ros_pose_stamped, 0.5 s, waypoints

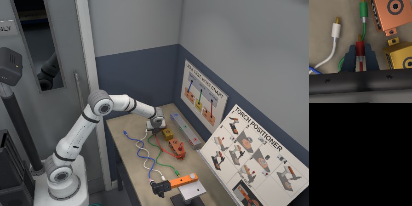R 625 207 879, 8 34 -94, 99 -12 4, 15. Camera 261 -825 1975, 25 74 -62, 95 -30 4
pose: {position: {x: 0.6246, y: 0.2065, z: 0.8788}, orientation: {x: -0.734, y: -0.655, z: -0.145, w: 0.102}}
gripper: {position: 0.0153}

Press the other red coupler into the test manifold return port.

pose: {position: {x: 0.6598, y: 0.1757, z: 0.9257}, orientation: {x: -0.654, y: -0.749, z: -0.102, w: -0.015}}
gripper: {position: 0.0000}
